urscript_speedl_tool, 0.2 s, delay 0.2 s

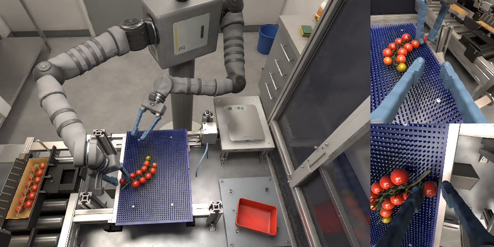R -254 848 331, 19 98 6, -94 19 -28, 32. L -193 794 503, -42 36 -83, -89 0 45, 28. Camera 1033, 0 82 58, 100 0 0

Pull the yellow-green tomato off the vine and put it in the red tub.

speedl(in_tool([-0.004, -0.007, -0.050, 0.00, 0.00, 0.00]), a=5) # right
rq_move(188) # right
speedl(in_tool([0.000, 0.000, 0.000, 0.00, 0.00, 0.00]), a=5) # left
rq_move(197) # left
